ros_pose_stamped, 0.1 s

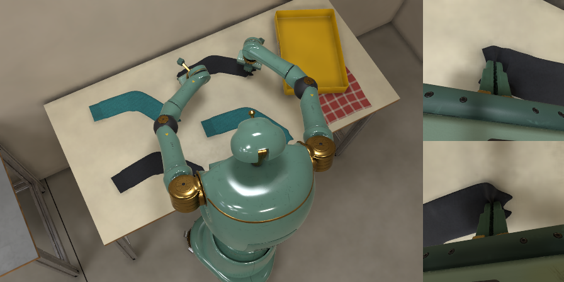R 646 -221 815, 10 -7 -99, -59 -80 0, 3. L 686 69 818, 51 16 -85, 31 -95 1, 3. Base. Camera -322 335 2679, 34 -14 -93, -30 -95 3
right_pose: {position: {x: 0.6463, y: -0.2213, z: 0.8152}, orientation: {x: 0.948, y: -0.312, z: 0.058, w: 0.020}}
right_gripper: {position: 0.0032}
left_pose: {position: {x: 0.6864, y: 0.0692, z: 0.8177}, orientation: {x: -0.949, y: -0.150, z: -0.275, w: 0.041}}
left_gripper: {position: 0.0031}
base: {forward: 0.0000, left: 0.0000, turn_left: 0.000}

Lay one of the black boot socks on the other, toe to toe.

right_pose: {position: {x: 0.6459, y: -0.2213, z: 0.8166}, orientation: {x: 0.948, y: -0.312, z: 0.057, w: 0.020}}
right_gripper: {position: 0.0000}
left_pose: {position: {x: 0.6870, y: 0.0691, z: 0.8180}, orientation: {x: -0.949, y: -0.150, z: -0.273, w: 0.041}}
left_gripper: {position: 0.0004}
base: {forward: 0.0000, left: -0.0001, turn_left: 0.000}
